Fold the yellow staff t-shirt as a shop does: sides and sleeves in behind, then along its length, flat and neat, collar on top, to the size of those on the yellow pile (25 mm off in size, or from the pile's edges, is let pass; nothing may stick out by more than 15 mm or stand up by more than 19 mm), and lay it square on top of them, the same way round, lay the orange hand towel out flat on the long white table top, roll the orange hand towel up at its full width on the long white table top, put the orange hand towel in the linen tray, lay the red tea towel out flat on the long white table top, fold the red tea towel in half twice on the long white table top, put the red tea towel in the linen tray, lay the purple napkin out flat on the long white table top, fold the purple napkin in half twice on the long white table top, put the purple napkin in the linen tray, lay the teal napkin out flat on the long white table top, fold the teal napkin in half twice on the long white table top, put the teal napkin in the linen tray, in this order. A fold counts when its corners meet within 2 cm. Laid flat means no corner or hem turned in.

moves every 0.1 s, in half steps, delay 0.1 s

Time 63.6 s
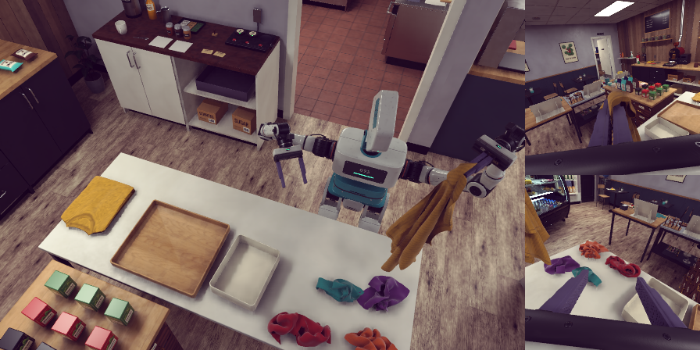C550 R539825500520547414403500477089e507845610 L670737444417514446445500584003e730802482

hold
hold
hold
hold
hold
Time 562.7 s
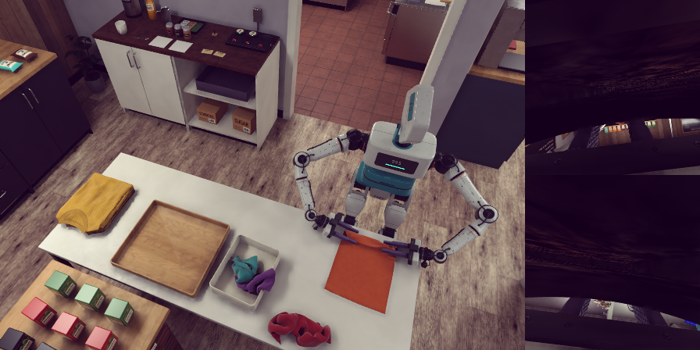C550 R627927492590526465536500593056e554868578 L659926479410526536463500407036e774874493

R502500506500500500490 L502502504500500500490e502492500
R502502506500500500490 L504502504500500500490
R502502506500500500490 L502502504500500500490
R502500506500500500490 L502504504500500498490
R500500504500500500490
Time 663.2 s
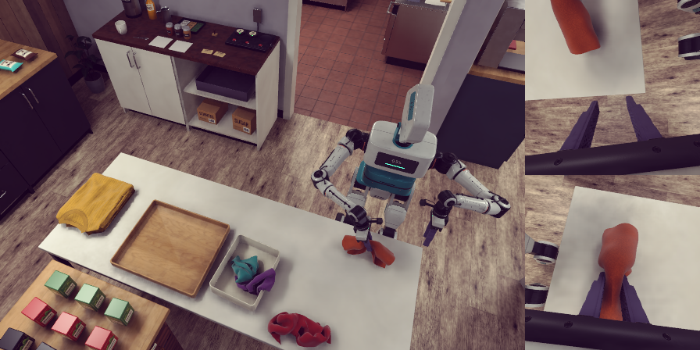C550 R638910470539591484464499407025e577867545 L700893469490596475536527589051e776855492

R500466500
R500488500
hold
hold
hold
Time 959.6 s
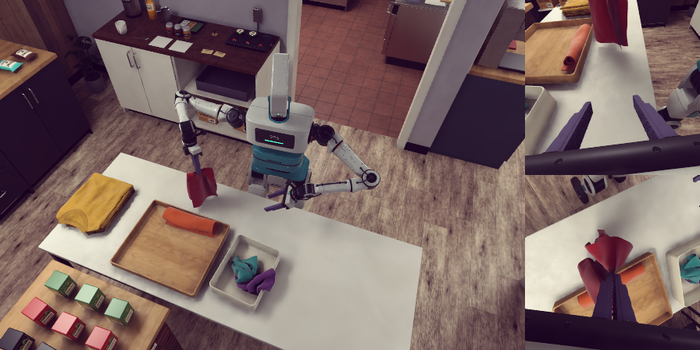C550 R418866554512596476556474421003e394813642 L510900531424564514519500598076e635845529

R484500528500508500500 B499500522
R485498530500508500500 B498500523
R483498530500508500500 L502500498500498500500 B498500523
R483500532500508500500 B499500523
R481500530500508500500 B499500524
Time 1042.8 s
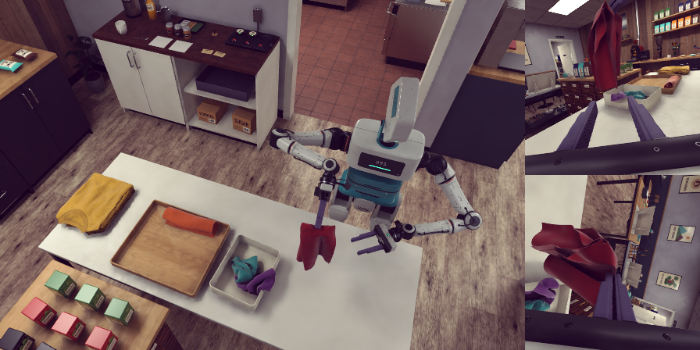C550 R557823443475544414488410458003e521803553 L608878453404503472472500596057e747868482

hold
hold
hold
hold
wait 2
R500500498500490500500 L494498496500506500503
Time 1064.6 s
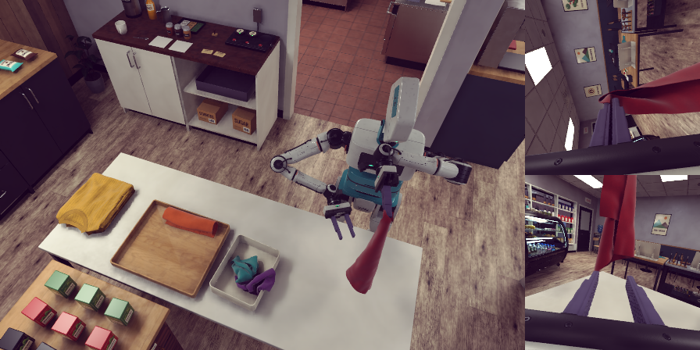C550 R603876462516503401401500484051e524854554 L613771422496517402501599517002e688772477

R538494479500512500495e541534435 L516510484500468500500
R538494479500512500505e545534437 L516510484498468500500
R538494481500512500500e551536441 L514508486498468500500
R538494481500512500500e555534447 L514508486500468500500e440510525
R534494481500512500500 L514506490500470500500
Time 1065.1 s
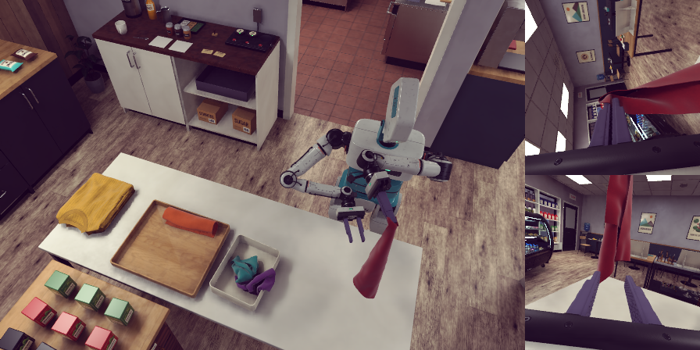C550 R614875456504503400400500496046e537863537 L617774418526517405496598517002e672775482

R522496488500508500500 L508502496498482500500
R508498496500502500503 L502502498498494500500
hold
hold
R500500500500500500496
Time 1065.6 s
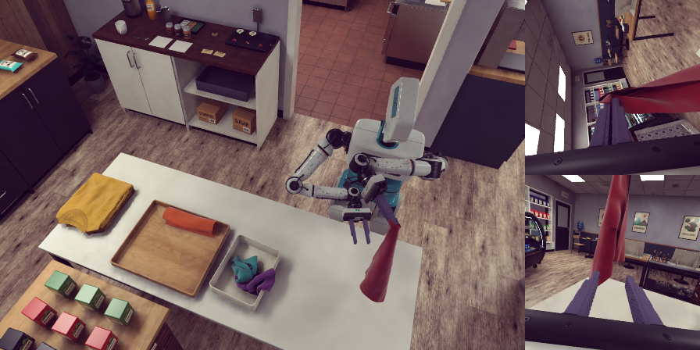C550 R616874454501503400400500499049e542866534 L617774417534517408495599516002e668776484

hold
hold
R500500500500500500506
hold
hold
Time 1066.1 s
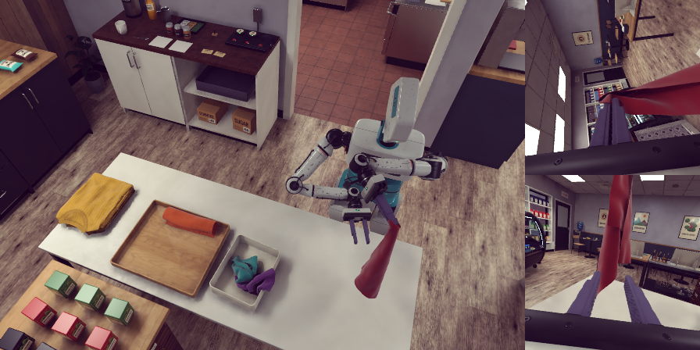C550 R616874454500503400400499500045e542866534 L617774417534517408495599516002e668776484

hold
hold
hold
hold
hold
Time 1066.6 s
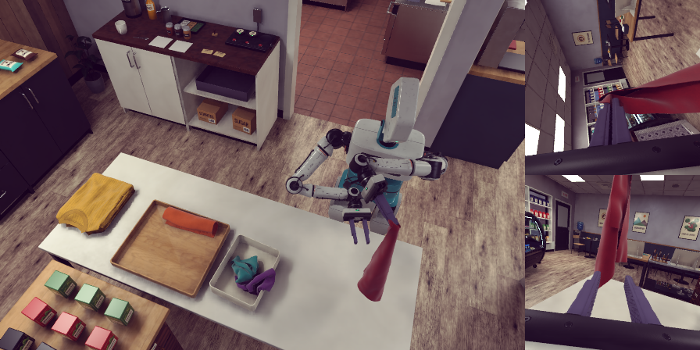C550 R616874454500503400400500500045e542866534 L617774417534517408495599516002e668776484

hold
hold
hold
hold
hold
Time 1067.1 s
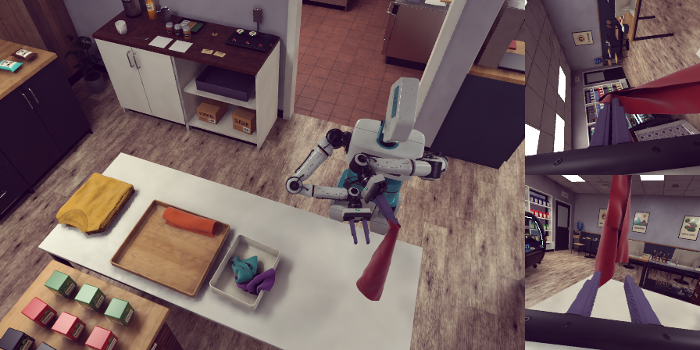C550 R616874454500503400400500500045e542866534 L617774417534517408495599516002e668776484

hold
hold
hold
hold
hold
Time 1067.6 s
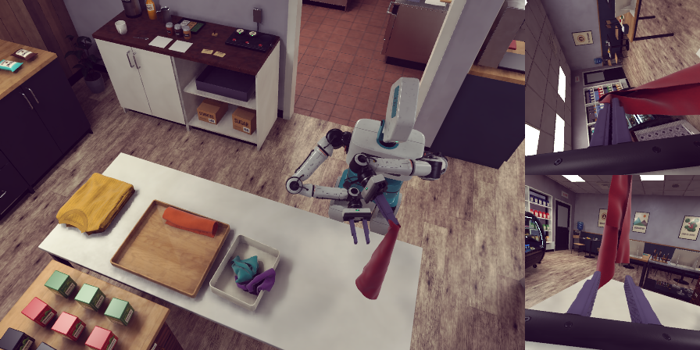C550 R616874454500503400400500500045e542866534 L617774417534517408495599516002e668776484

hold
hold
hold
hold
hold
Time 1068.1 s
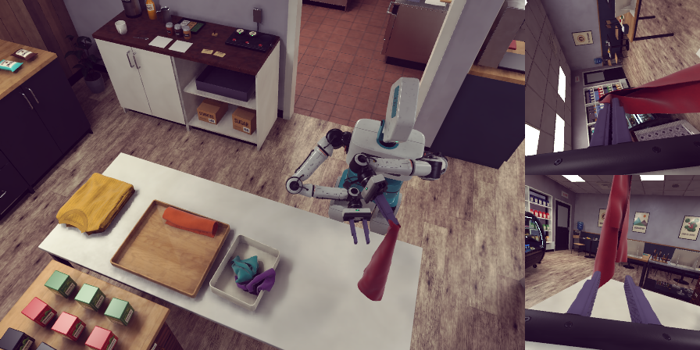C550 R616874454500503400400500500045e542866534 L617774417534517408495599516002e668776484

hold
hold
hold
hold
hold
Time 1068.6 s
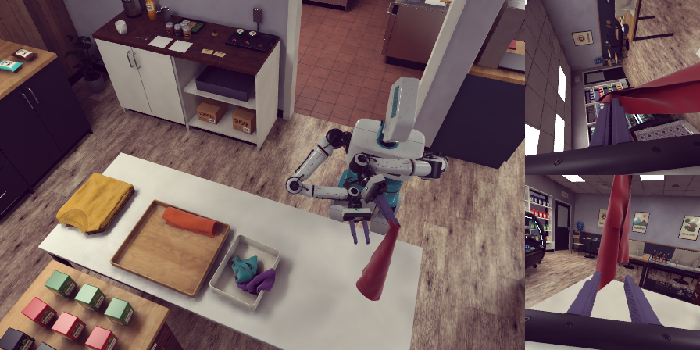C550 R616874454500503400400499500045e542866534 L617774417534517407495599516002e668776484

hold
hold
hold
hold
hold
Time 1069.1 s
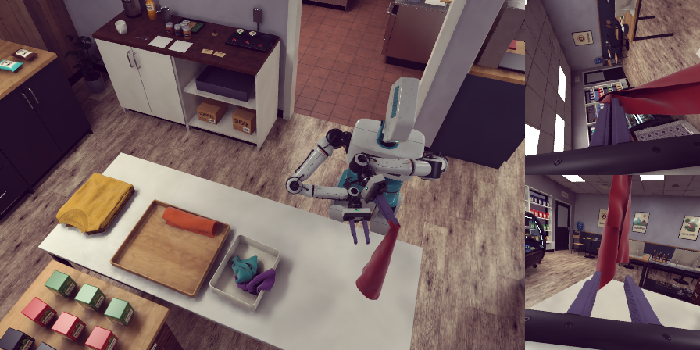C550 R616874454500503400400500500045e542866534 L617774417534517408495599516002e668776484

hold
hold
hold
hold
hold
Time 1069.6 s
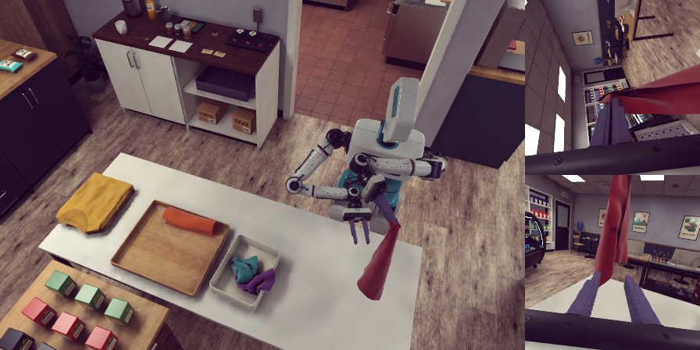C550 R616874454500503400400499500045e542866534 L617774417534517408495599516002e668776484

hold
hold
hold
hold
hold
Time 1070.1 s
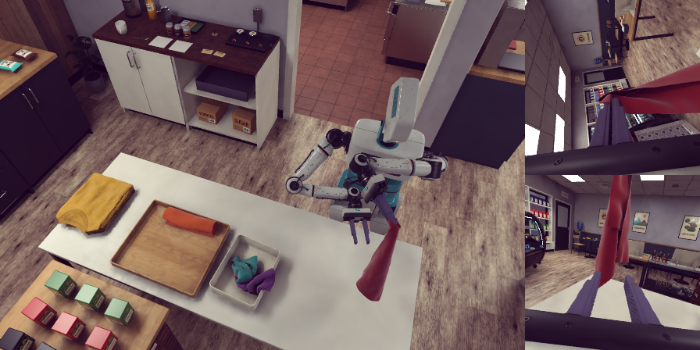C550 R616874454500503400400500500045e542866534 L617774417534517408495599516002e668776484

hold
hold
L500498502504502486500
L500496502507506470500
L498496502507508464500
L498496502507508464500
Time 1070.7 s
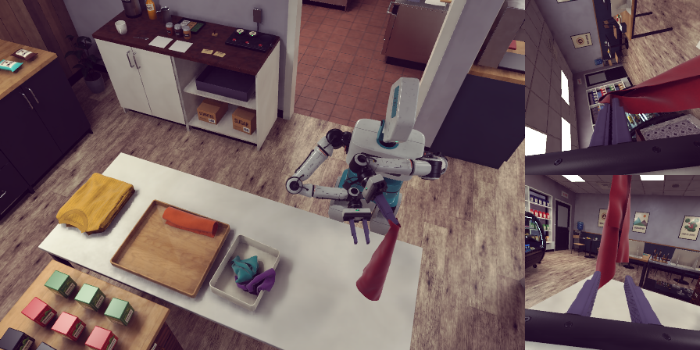C550 R616874454500503400400500500045e542866534 L617774417534515407510598519002e668776484

L500498502509508464500
L500498502509508464500
L498498502509508464500
L498498502509508464500
L498496502507508464500
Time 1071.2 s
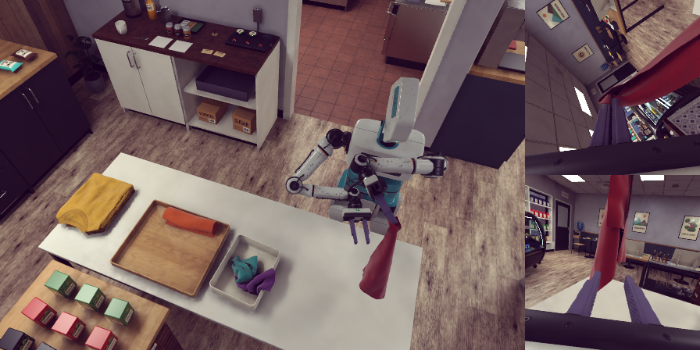C550 R616874454500503400400499500045e542866534 L617773418531512406544586525002e671774485

L498496502507508464500
L500498502509508464500e512486508
L498498502509508466500e512484508
L498498502507508466500e510488506
L498500502509508464500
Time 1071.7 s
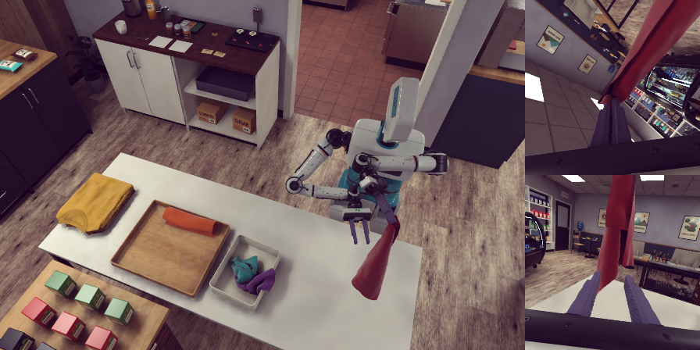C550 R616874454500503400400500500045e542866534 L617772418527509404572564526002e673770486

L498498500509508464500
L498496502507508464500
L498498502507508464500
L498498502509508466500
L498498502509508466500
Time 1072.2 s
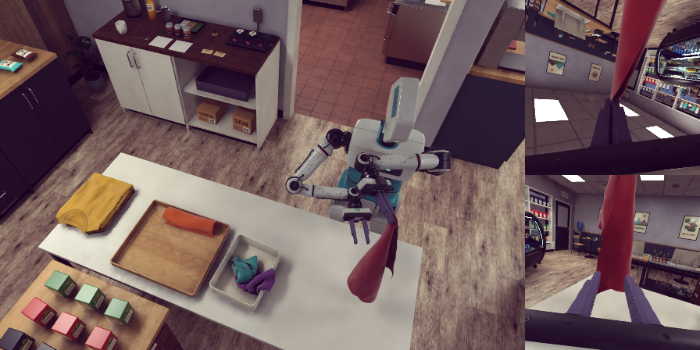C550 R616874454500503400400500500045e542866534 L617772419523508403591533524002e676768487

L498498502507510464500
L498500502507510464500
L498500500509508466500
L500498500506504480500
hold
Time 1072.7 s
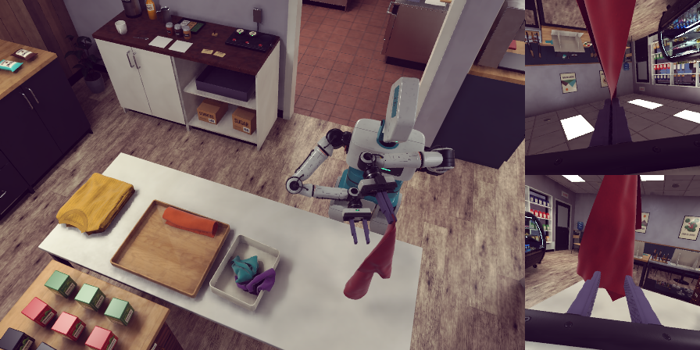C550 R616874454500503400400499500045e542866534 L616771419518509402598501518002e679766488

hold
L500500500500500500500
hold
hold
hold
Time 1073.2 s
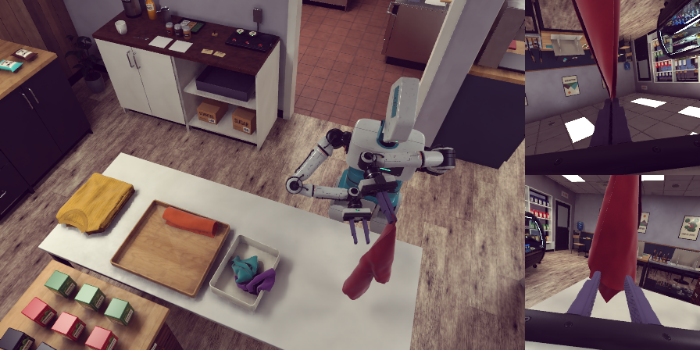C550 R616874454500503400400499500045e542866534 L616771419517509402598500517002e679766488

hold
hold
hold
hold
hold
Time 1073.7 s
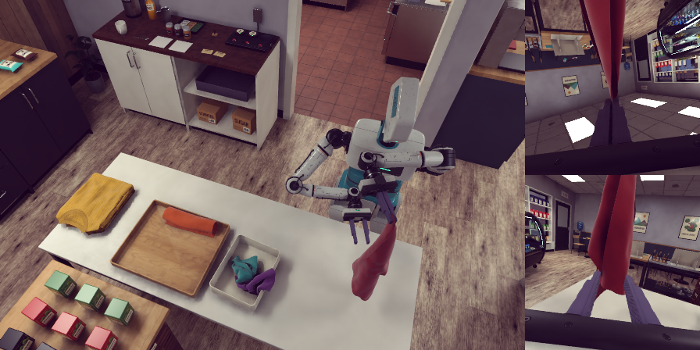C550 R616874454500503400400500500045e542866534 L616771419517509402598500517002e679766488

hold
hold
hold
hold
hold
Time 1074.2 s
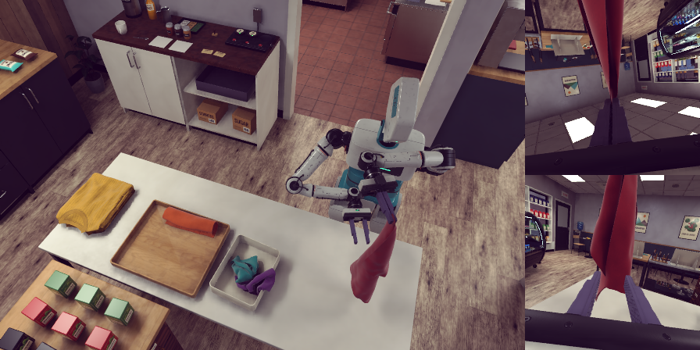C550 R616874454500503400400500500045e542866534 L616771419517509402598500517002e679766488

hold
hold
hold
hold
hold
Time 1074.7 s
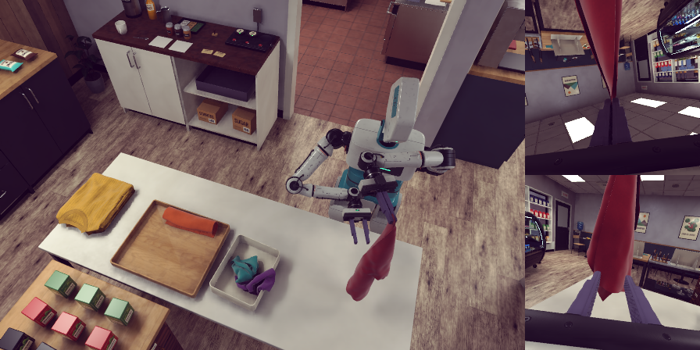C550 R616874454500503400400500500045e542866534 L616771419517509402598500517002e679766488

hold
hold
hold
hold
hold
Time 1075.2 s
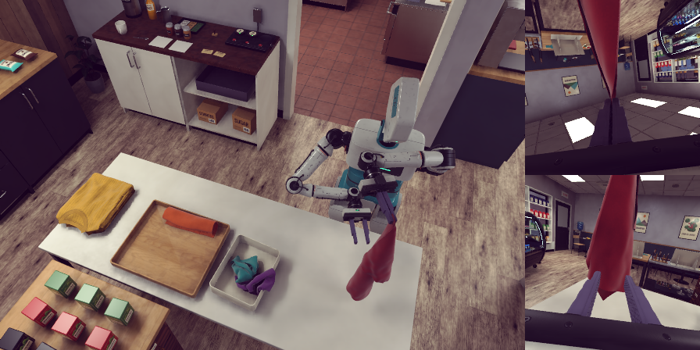C550 R616874454500503400400500500045e542866534 L616771419517509402598500517002e679766488

hold
hold
hold
hold
hold
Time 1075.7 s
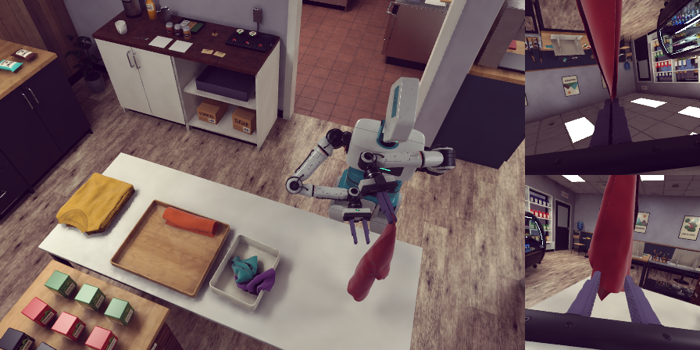C550 R616874454500503400400499500045e542866534 L616771419517509402598500517002e679766488

hold
hold
hold
hold
hold
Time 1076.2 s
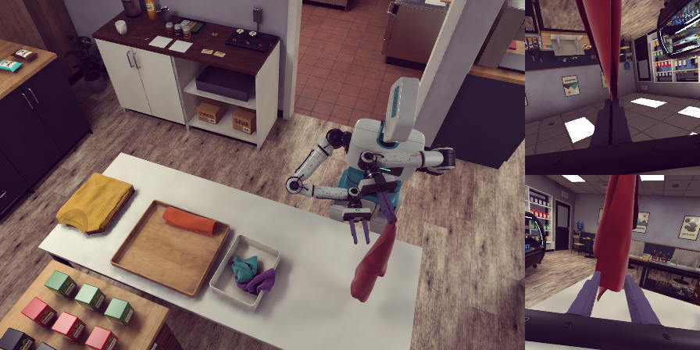C550 R616874454500503400400500500045e542866534 L616771419517509402598500517002e679766488

hold
hold
hold
hold
hold
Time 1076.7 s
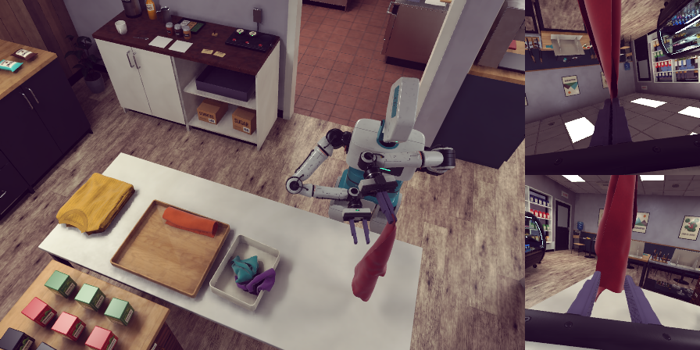C550 R616874454500503400400500500045e542866534 L616771419517509402598500517002e679766488

hold
hold
hold
hold
hold
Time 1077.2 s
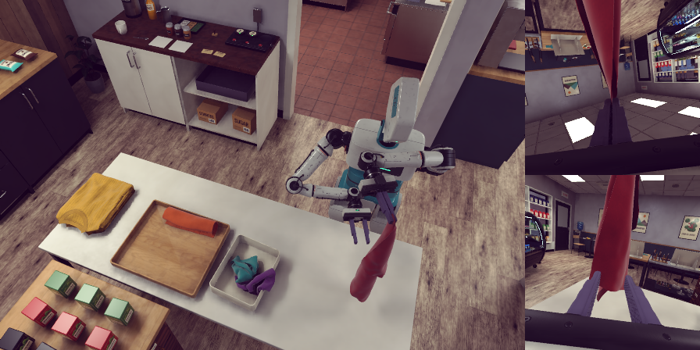C550 R616874454500503400400500500045e542866534 L616771419517509402598500517002e679766488

hold
hold
hold
hold
hold
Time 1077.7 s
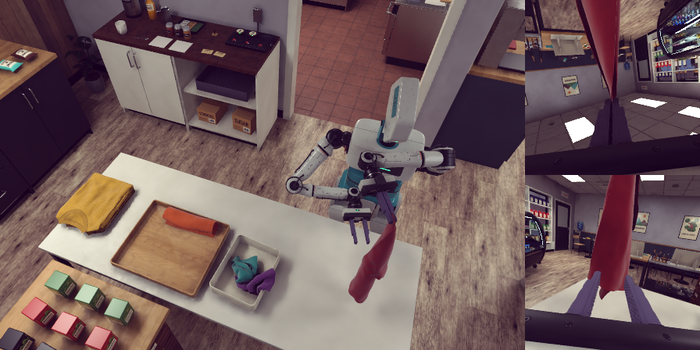C550 R616874454500503400400500500045e542866534 L616771419517509402598500517002e679766488

hold
hold
hold
hold
hold
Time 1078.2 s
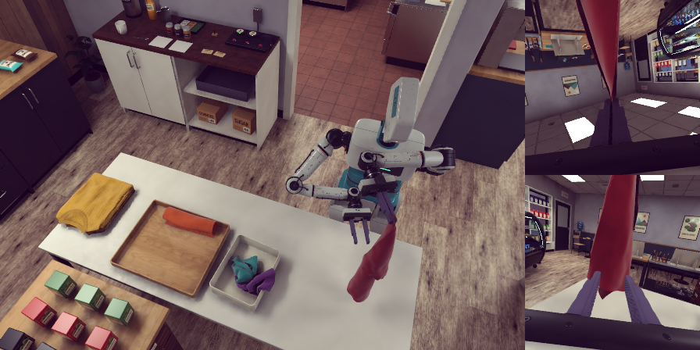C550 R616874454500503400400499500045e542866534 L616771419517509402598500517002e679766488

hold
hold
hold
hold
hold
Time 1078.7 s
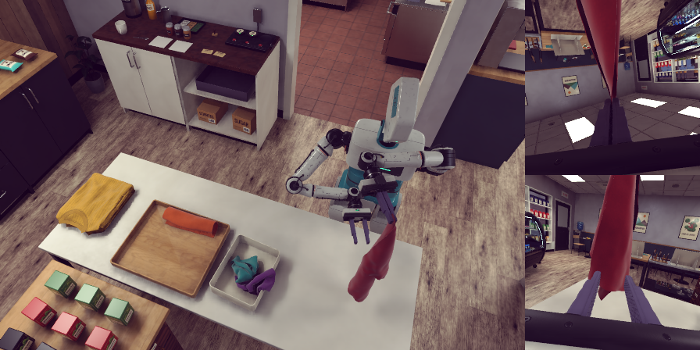C550 R616874454500503400400500500045e542866534 L616771419517509402598500517002e679766488

hold
hold
hold
hold
hold
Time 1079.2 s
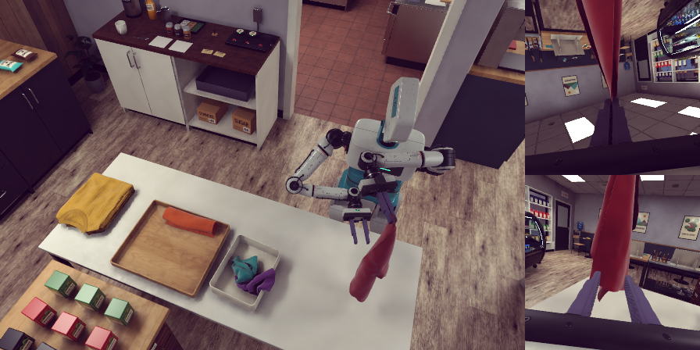C550 R616874454500503400400500500045e542866534 L616771419517509402598500517002e679766488

hold
hold
hold
hold
hold
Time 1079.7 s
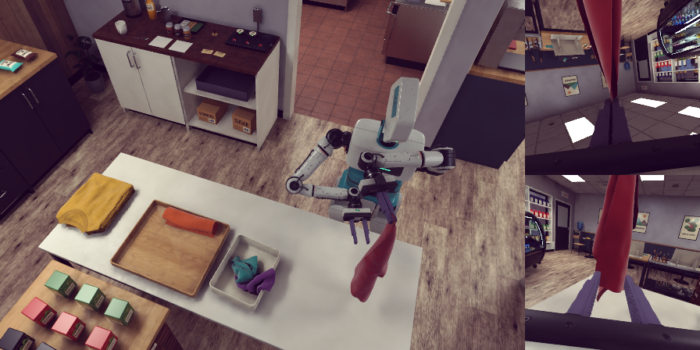C550 R616874454500503400400500500045e542866534 L616771419517509402598500517002e679766488

hold
hold
hold
hold
hold
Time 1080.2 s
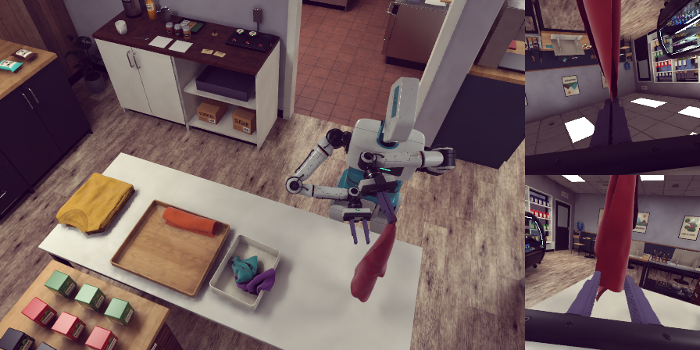C550 R616874454500503400400500500045e542866534 L616771419517509402598500517002e679766488

hold
hold
hold
hold
hold
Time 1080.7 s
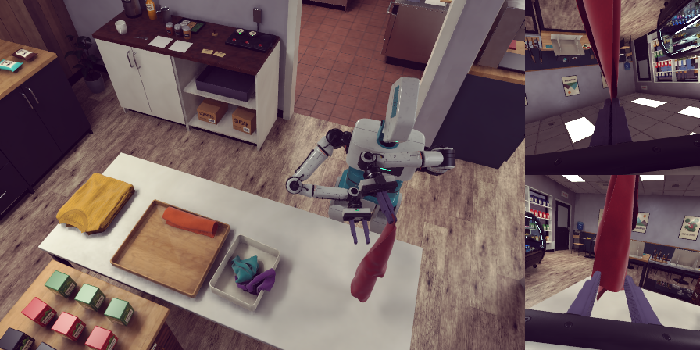C550 R616874454500503400400500500045e542866534 L616771419517509402598500517002e679766488

hold
hold
hold
hold
hold
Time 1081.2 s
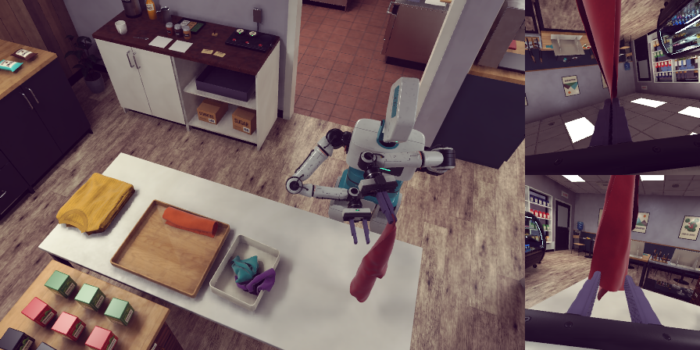C550 R616874454500503400400500500045e542866534 L616771419517509402598500517002e679766488

hold
hold
hold
hold
hold
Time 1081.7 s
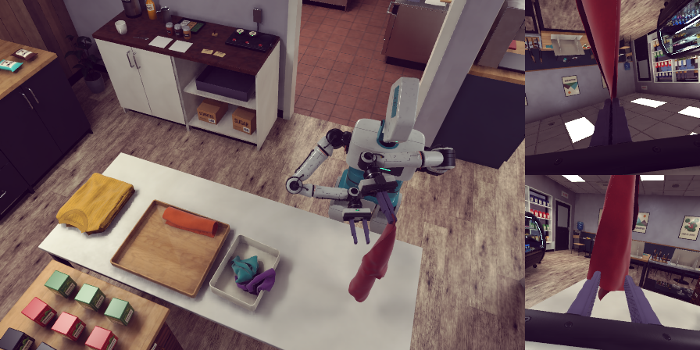C550 R616874454500503400400499500045e542866534 L616771419517509402598500517002e679766488

hold
hold
hold
L498498502498498512500
L498498502494496526500
L500498500495496532500
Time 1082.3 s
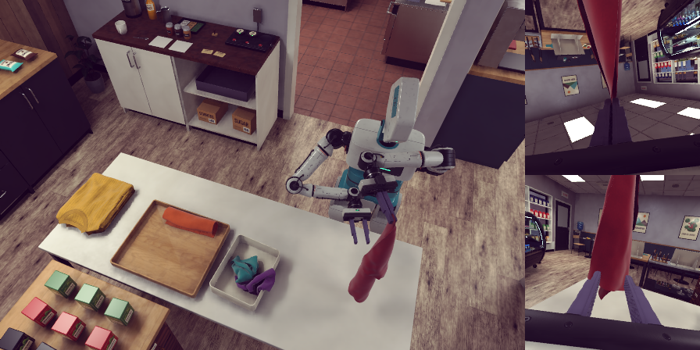C550 R616874454500503400400499500045e542866534 L616771419518509402598507518002e678767488

L500498500495496532500e498500500
L500498500495496532500
L498498502495496532500
L498498500495496532500
L500498500495496532500
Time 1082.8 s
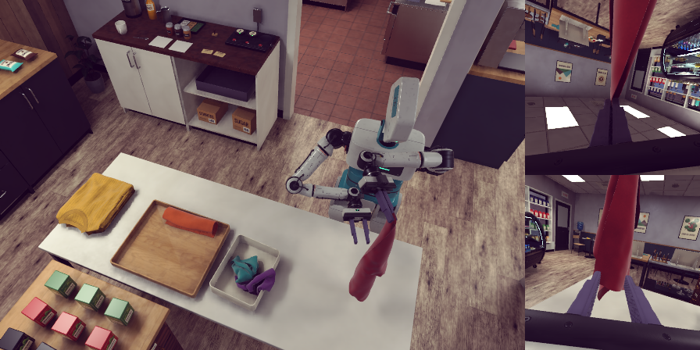C550 R616874454500503400400500500045e542866534 L616770420519510402590537521002e677768487

L500496500495496532500
L500496500495496532500
L498498500495496532500
L498498500495498532500
L500498502495498532500
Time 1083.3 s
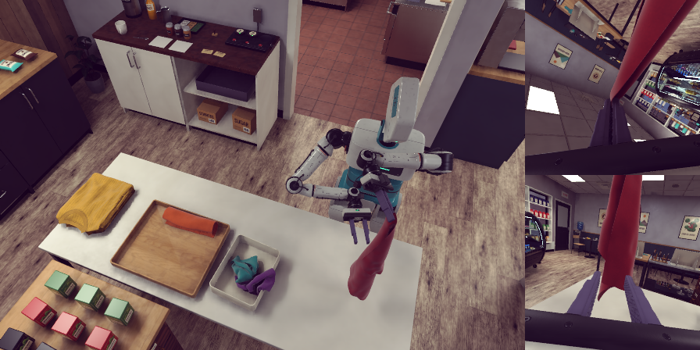C550 R616874454500503400400500500045e542866534 L616770420519511402574564522002e677769485

L500498502495496532500
L498498500495496530500
L498498500495496530500e496502502
L498498500495496532500
L498496502495496532500
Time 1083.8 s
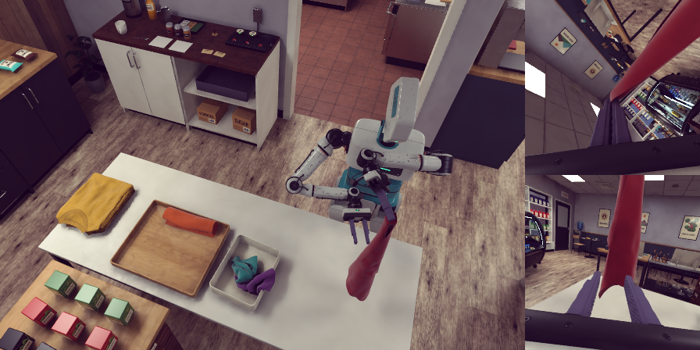C550 R616874454500503400400499500045e542866534 L615770420519512402550584520002e676770484

L500496500495496532500
L500498500495496530500
L500498500496498518500
hold
hold
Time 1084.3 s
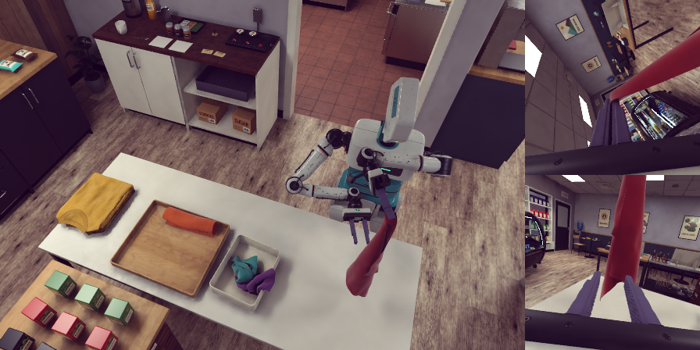C550 R616874454500503400400500500045e542866534 L615769420518512402529594517002e676771484

L500500500500500500500
hold
hold
hold
hold
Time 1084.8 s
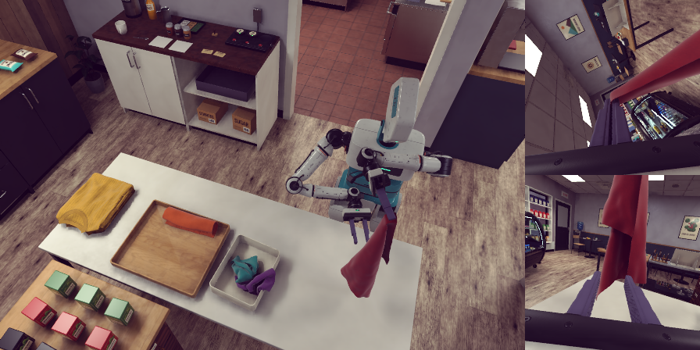C550 R616874454500503400400500500045e542866534 L615769420518512402529594517002e676771483

hold
hold
hold
hold
hold
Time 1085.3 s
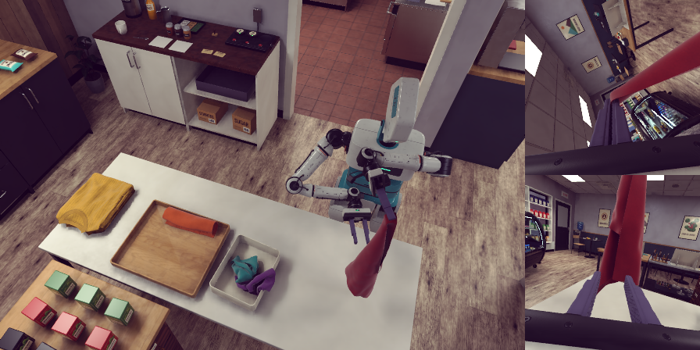C550 R616874454500503400400500500045e542866534 L615769420518512402529594517002e676771483

hold
hold
hold
hold
hold
